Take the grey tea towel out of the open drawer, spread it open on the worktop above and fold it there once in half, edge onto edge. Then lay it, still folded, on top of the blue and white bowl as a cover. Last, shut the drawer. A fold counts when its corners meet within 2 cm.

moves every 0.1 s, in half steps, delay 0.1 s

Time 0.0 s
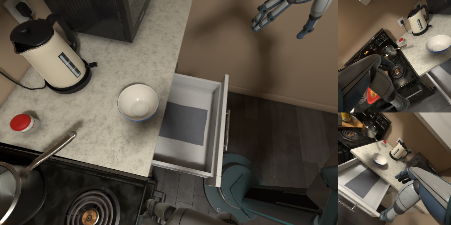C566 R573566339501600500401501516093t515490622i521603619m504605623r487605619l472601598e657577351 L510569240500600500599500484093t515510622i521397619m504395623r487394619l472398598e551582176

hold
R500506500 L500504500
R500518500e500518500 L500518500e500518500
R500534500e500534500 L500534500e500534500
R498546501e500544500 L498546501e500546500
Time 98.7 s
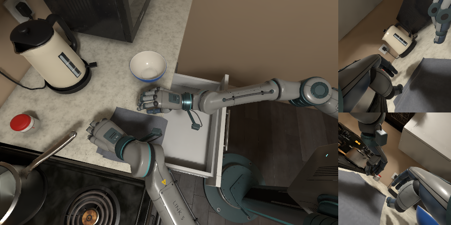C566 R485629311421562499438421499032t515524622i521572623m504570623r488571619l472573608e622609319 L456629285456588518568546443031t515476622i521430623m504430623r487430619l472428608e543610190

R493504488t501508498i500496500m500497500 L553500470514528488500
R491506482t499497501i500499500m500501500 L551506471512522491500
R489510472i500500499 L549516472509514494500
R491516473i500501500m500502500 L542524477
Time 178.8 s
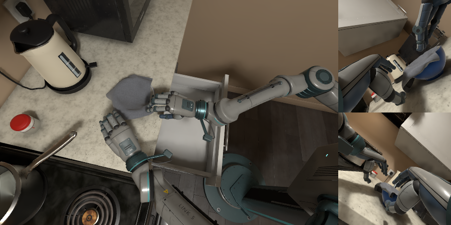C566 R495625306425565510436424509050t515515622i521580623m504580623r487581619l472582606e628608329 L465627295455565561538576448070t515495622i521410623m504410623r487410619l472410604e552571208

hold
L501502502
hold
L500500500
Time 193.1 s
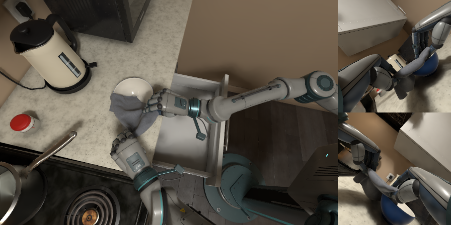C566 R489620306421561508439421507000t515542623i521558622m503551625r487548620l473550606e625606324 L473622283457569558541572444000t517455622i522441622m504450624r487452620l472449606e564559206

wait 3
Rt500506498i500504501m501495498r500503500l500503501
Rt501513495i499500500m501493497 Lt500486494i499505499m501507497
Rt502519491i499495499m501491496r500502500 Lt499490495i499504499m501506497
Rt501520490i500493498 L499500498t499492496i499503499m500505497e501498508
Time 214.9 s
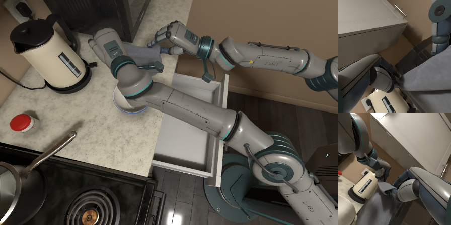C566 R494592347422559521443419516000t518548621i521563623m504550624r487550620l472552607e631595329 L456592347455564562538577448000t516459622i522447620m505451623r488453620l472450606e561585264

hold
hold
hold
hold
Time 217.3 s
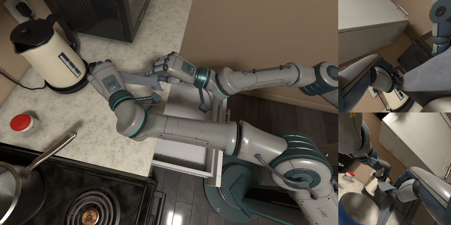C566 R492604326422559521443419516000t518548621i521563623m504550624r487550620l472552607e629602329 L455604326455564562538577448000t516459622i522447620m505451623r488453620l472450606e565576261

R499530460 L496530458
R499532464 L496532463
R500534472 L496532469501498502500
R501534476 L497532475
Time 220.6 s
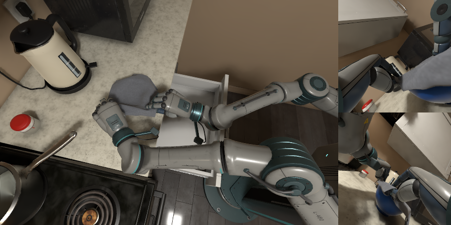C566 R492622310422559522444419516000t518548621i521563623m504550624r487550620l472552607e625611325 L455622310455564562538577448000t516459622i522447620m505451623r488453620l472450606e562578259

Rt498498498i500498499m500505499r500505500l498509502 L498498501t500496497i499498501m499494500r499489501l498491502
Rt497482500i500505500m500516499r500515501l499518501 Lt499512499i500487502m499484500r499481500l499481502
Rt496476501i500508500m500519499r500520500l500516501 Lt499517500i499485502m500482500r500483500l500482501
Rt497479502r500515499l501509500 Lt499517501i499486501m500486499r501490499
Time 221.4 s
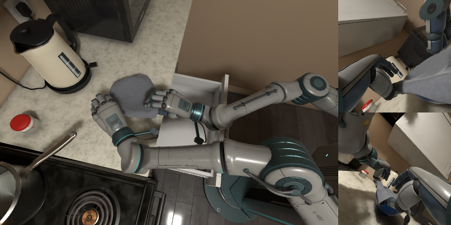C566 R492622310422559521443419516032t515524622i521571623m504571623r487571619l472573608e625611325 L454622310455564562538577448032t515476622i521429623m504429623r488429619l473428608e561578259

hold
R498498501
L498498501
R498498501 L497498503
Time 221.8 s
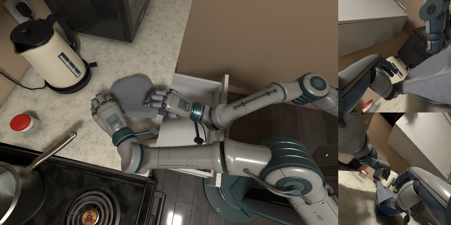C566 R492622310422559521443419516033t515524622i521571623m504571623r487571619l472573608e625611325 L454622310455564562538577448032t515476621i521429623m504429623r488429619l473427608e561578259

R496498501 L497498503
R496496501 L499498503
R496496501 L499498503
R496498501 L499498503
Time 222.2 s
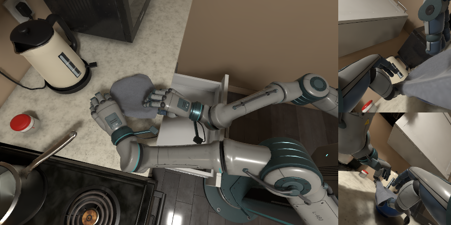C566 R491622310422559521443419516033t515524622i521571623m504571623r487571619l472573608e625611324 L454622311455564562538577448032t515476621i521429623m504429623r488429619l473427608e561578259

R496498500 L497498503
L497498503
R498498501 L499498503
R498498501 L499498503
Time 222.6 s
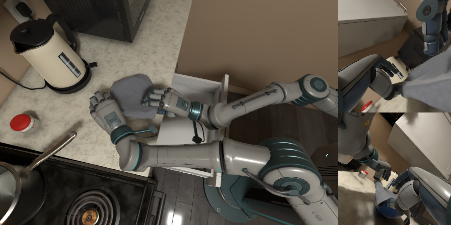C566 R490621310422559521443419516033t515524622i521571623m504571623r487571619l472573608e625610324 L453621312455564562538577448032t515476621i521429623m504429623r488429619l473427608e561579259

R498500501 L499500503
R500506500 L497506499
R504516499 L500514494
R511518496 L501516487
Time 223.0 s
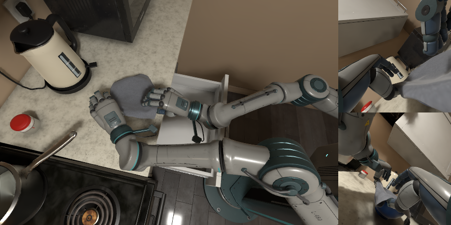C566 R490622310422559522443419516033t515524622i521571623m504571623r487571619l472573608e625611324 L453622311455564562538577448032t515476621i521429623m504429623r488429619l473427608e560579259

R520512492 L503514480
R529508491e514504525 L503508471
R532504489 L504502466e501494497
R529502491 L503500469
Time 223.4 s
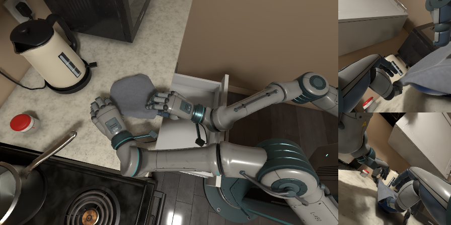C566 R495624308422559521444419516033t515524622i521571623m504571623r487571619l472573608e628612329 L454624306454564562538577448032t515476621i521429623m504429623r488429619l473427608e560578258

R520502492 L502502478
R511500496 L499500487
hold
hold
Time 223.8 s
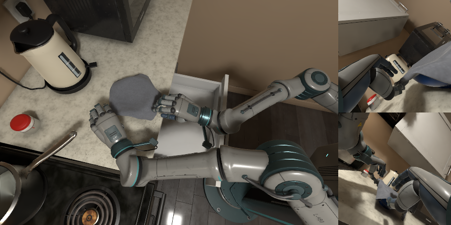C566 R499624307422559522444419516033t515524622i521571623m504571623r487571619l472573608e629611331 L454625302455564562538577448032t515476621i521429623m504429623r488429619l473427608e560578257

hold
L500502500
hold
hold
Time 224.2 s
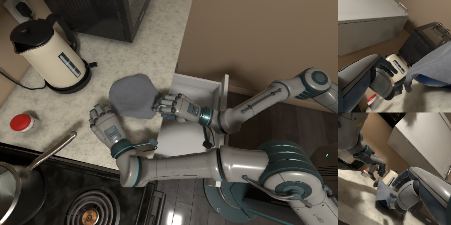C566 R499624307422559522443419516033t515524622i521571623m504571623r487571619l472573608e629611331 L454625302455564562538577448032t515476621i521429623m504429623r488429619l473427608e560578257

hold
hold
hold
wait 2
R508496503499498498500 L502494495
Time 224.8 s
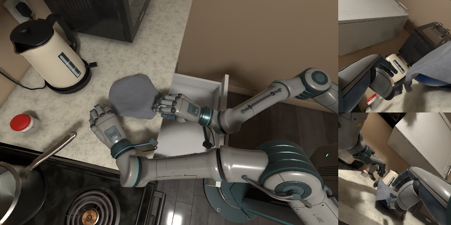C566 R499624307422559521443419516033t515524622i521571623m504571623r487571619l472573608e629611331 L454625302455564562538577448032t515476621i521429623m504429623r488429619l473427608e560578257

R516490507499496496500 L507486491497500499500
R526482516499494496500 L513474484495500498500
R536478525500490494500 L517466478494500496500
R543472539500486489500 L520460475493500494500
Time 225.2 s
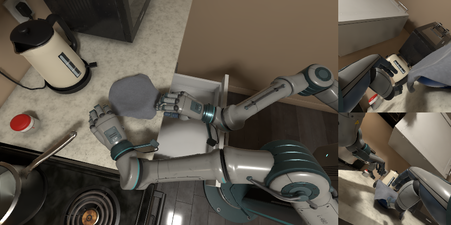C566 R503622309423561518441421514033t515524622i521571623m504571623r487571619l472573608e635607337 L456621299455566560539575447032t515476621i521429623m504429623r488429619l473427608e563573257

R545470553497484488500e559470550 L521458472493500494500
R539470571499484487500e561470545 L518460476491500495500
R531474584499484487500 L514464481491500495500
R527476595499482486500 L512464482491500495500
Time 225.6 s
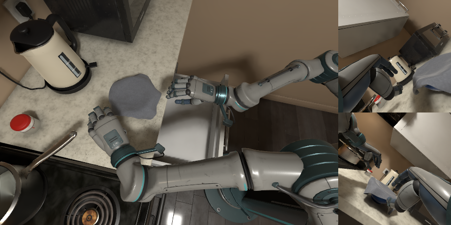C566 R513616322427567509433426507033t515524622i521571623m504571623r487571619l472573608e647600346 L460612294458571556542570443032t515476621i521429623m504429623r488429619l473427608e569567256

R523478596500482485500 L512468482493500494500
R522478588499484487500 L510470483493500494500
R520478582498486490500 L507474486494500496500
R519476585500488489500 L508474488494500496500
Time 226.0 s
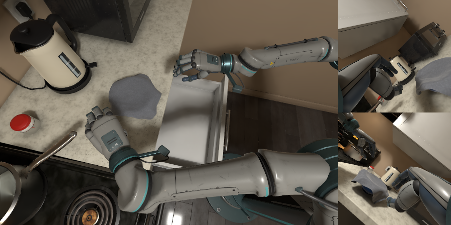C566 R518612341433574500426433498033t515524622i521571623m504571623r487571619l472573608e653580341 L463606290461576553545566439032t515476621i521429623m504429623r488429619l473427608e572563255

R520472593501486487500 L509472486494500496500
R523474594500484485500 L511470485493500494500
R523482585500486485500 L510472487493500494500
R518490568499488487500 L508476493
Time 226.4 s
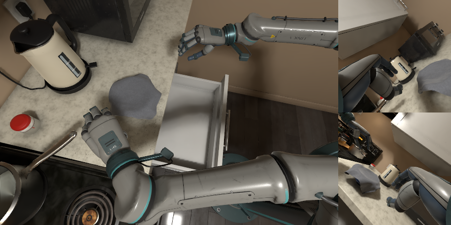C566 R523606360440580493421440489033t515524622i521571623m504571623r487571619l472573608e646575333 L465600287464579549547561437032t515476621i521429623m504429623r488429619l473427608e575561254

R512494547499492492500 L504484494497500497500
R506498526500496496500 L502492495
R502498510
hold
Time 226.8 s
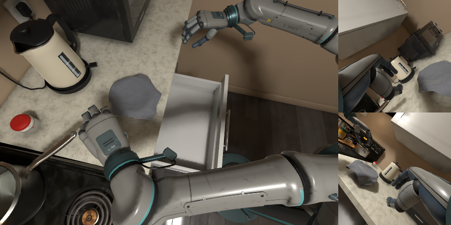C566 R525605369445583490418444485033t515524622i521571623m504571623r487571619l472573608e642581334 L466597286465581547548559435032t515476621i521429623m504429623r488429619l473427608e576560254

R501500502
L500500500
R502502499t500511500i500493500m500490500r500491500l500492500
R510506494499504498500t500513500i500490500m500488500r500489500l500490500
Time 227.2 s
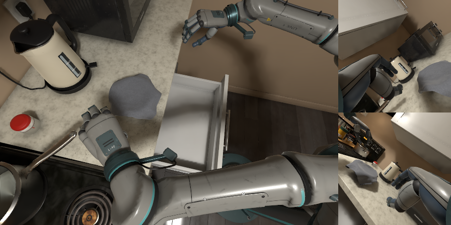C566 R525605369445583490418444485028t515526622i521570623m504569623r487569619l472571608e643581334 L466597286465581547548559435032t515476621i521429623m504429623r488429619l473427608e576560254

R523512489500510494500i500490500m500492500r500489500l500491500
R541520479500516489500i500496500m500495500r500496500l500494500
R557528471501522487500i500496500r500498500
R569536464502524484500t500501499i500499500m500498499
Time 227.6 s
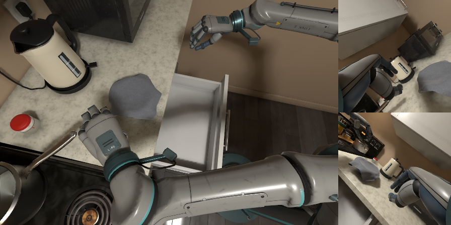C566 R534610365450586496414450495009t515536622i521561622m504559623r487559619l472561608e654567331 L466597286465581547548559435032t515476621i521429623m504429623r488429619l473427608e576560254

R578544463500520485500t501507497i500496499m500497499
R582548463500512489500t500501500i500499500m500499500
R585552464501506491500t501504499i500497500m500499500
R587554465500500494500t501507497i500496499m500498499
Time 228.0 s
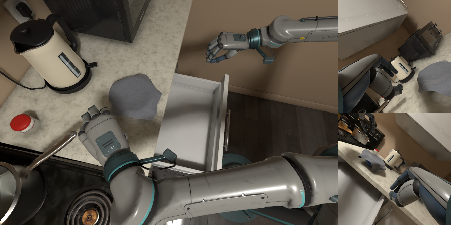C566 R552619357457590502410457504003t515540621i521558622m504557623r487559619l472561608e670557330 L466597285465581548548559435032t515476621i521429623m504429623r488429619l473427608e576560254

R585554466499494498500t500497501i500501500m500501500
R584556467499492498500
R580560473499492498500
R574566475
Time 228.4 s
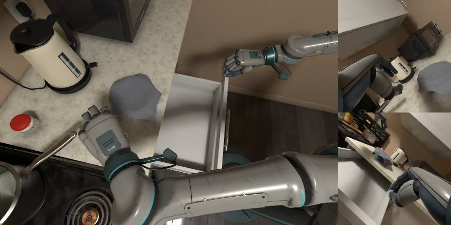C566 R570631350457590501410457501006t515538622i521558622m504558623r487559619l472561608e690563339 L466596286465581547548559435032t515476621i521429623m504429623r488429619l473427608e576560254

R565572479499496498500
R551576486
R536582492
R522584496
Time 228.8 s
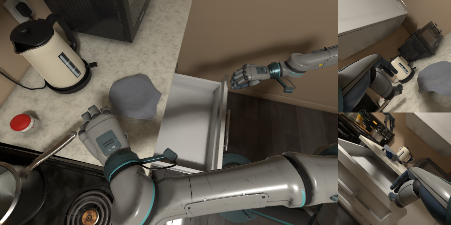C566 R582648346458591500409458499006t515537622i521559622m504558623r487559619l472561608e703579349 L466596285465581547548559435032t515476621i521429623m504429623r488429619l473427608e576560254

R509584496
R497582499
R484574504499500503500
R469556508498502505500
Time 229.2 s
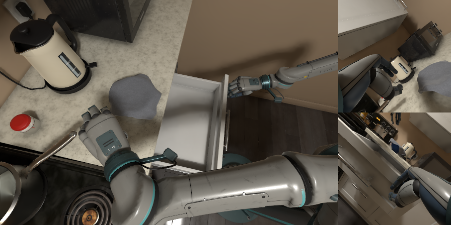C566 R582665346457590500410457499006t515537622i521559622m504556622r487559619l472561608e703597356 L466596285465581547548559435032t515476621i521429623m504429623r488429619l473427608e576560254

R449542512499504507500e469576519
R430524513499504509500m500503501
R416512516500504511500m500504501
R405504516501506514500m500505502 L498500501500502500500
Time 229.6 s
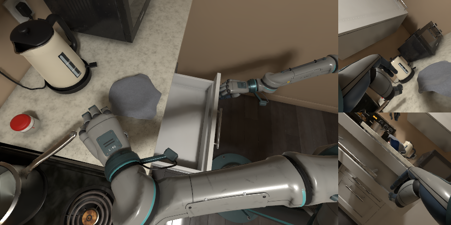C566 R569671349451587501413451502005t515537622i521559622m504556622r487559619l472561608e694612360 L466596285465581547548559435032t515476621i521429623m504429623r488429619l473427608e576560254

R403502515502506516500m500505502
R399500517500508517500m500505501 L498502501500500500500
R395498518501508519500m500505501
R395498518502508521500 L497502499
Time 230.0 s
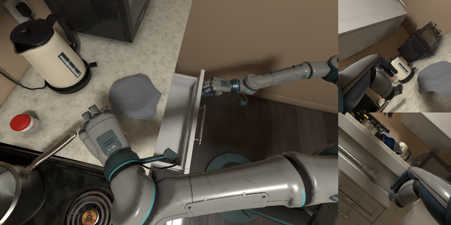C566 R547671354440580505420440507006t515537622i521559622m504557622r487559619l472561608e678626358 L466596286465581547548559435032t515476621i521429623m504429623r488429619l473427608e576560254

R397498517504508520500
R397498517504508520500
R403498517503508518500m499506502r500501501
R416500516501506514500i500501500
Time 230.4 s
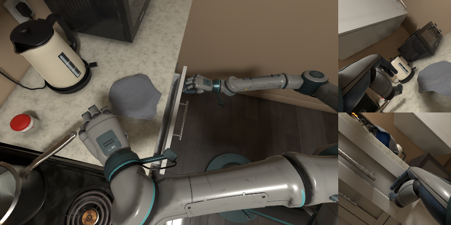C566 R525671358430571510430429510005t515537622i521557621m504556622r487558619l472561608e660642349 L466596286465581547548559435032t515476621i521429623m504429623r488429619l473427608e576560254

R428500514500506511500m499507502
R440502511500504506500
R452500508501502504500i500497500m500507503
R460500507i500499500m500507503
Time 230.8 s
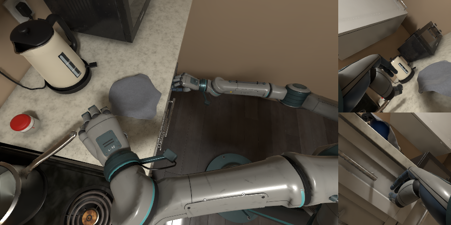C566 R511671361427567512434426511006t515537622i521557621m504557622r487558620l472561608e646646338 L466596285465581547548559435032t515476621i521429623m504429623r488429619l473427608e576560254

R467500504i500501500
R477498503
R488498503m500503501
hold
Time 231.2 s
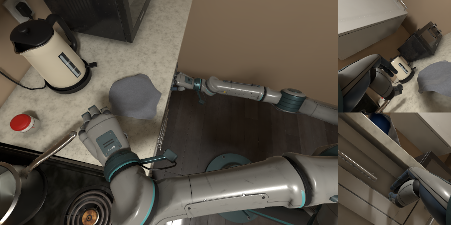C566 R507671362427567512434426511005t515537622i521556621m504557622r487558620l472561608e639645332 L467596285465581547548559435032t515476621i521429623m504429623r488429619l473427608e576560254

Rm500506503
Ri501503501
R494502500m500507504r500502500
R494502500i501504501
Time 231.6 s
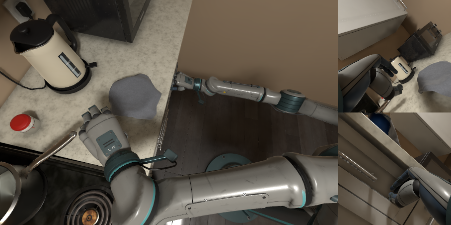C566 R507671362426566513435425511004t515537622i521556621m504556622r487558619l472561608e639646332 L466596285465581547548559435032t515476621i521429623m504429623r488429619l473427608e576560253

R496502500t500491500i500515502m500513502r500512500l501506500 L500502500t500505500i500495500m500495500r500495500l500495499
R504500499t500482500i501523501m499529502r500519500l500516499 L506502498
R516496496i500525501m499529501r500519500l499514499 L513500495
R530488494i500524500m499526501r501515500l500510499 L523496489i500499500
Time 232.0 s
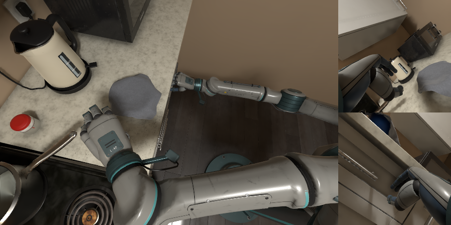C566 R509671361427567513434426512032t515522622i521569622m504569622r488572619l472574608e643646335 L468596285465581548548559435041t515480621i521424623m504424623r488424619l473422607e578559254

R541486490i500521499m500523500r501514499 L534494482
R558486488i500508499m500515499r500502500 L543492479
R568482486i500495501m500508499r499497501e574498546 L551490477
R571480484i500490501m500503499r499494501 L555490476
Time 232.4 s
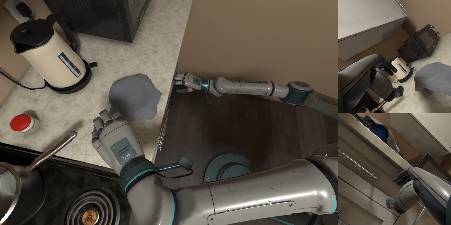C566 R520667359426567513434425511055t515519622i521585622m504591622r488580619l472578607e657646345 L477595281465581548548559435042t515481621i521424623m504424623r488424619l473422607e586555253

R568490486i500491501m500489501 L549492478
R558494488m500486501 L540494482
R546496490m500488500 L533496485
R532496494m500494500 L523496489
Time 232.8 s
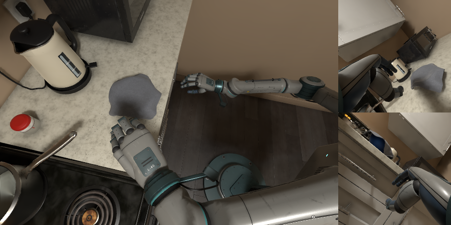C566 R533665356427567513434425511044t515519622i521576623m504579623r487577619l472578607e670645351 L487593277465581548548559435042t515481621i521424623m504424623r488424619l473422607e594552252

R520498496 L512498493
L504500499
hold
R500500500
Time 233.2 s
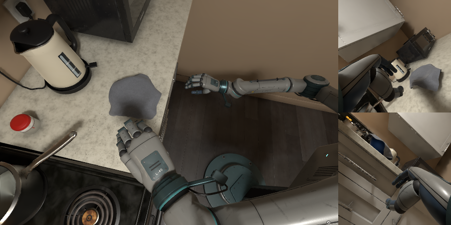C566 R535665356427567512434426511042t515519622i521576623m504576623r487577619l472578607e672645351 L488593276465581548548559435042t515481621i521424623m504424623r488424619l473422607e596552252

hold
hold
hold
hold
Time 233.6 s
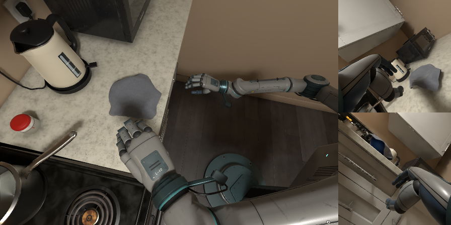C566 R536665356427567512434426511042t515519622i521576623m504576623r487577619l472578607e673645352 L488593276465581548548559435042t515481621i521424623m504424623r488424619l473422607e596552252

hold
hold
hold
hold
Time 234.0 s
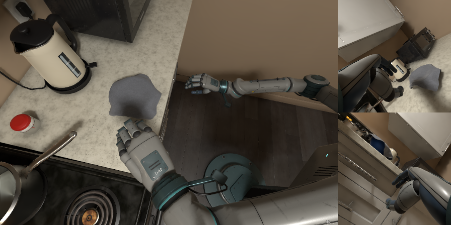C566 R536665356427567512434426511042t515519622i521576623m504576623r487577619l472578607e673645352 L488593276465581548548559435042t515481621i521424623m504424623r488424619l473422607e596552252

hold
hold
hold
hold
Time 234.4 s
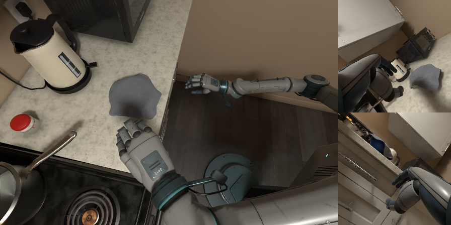C566 R536665356427567512434426511042t515519622i521576623m504576623r487577619l472578607e673645352 L488593276465581548548559435042t515481621i521424623m504424623r488424619l473422607e596552252

done
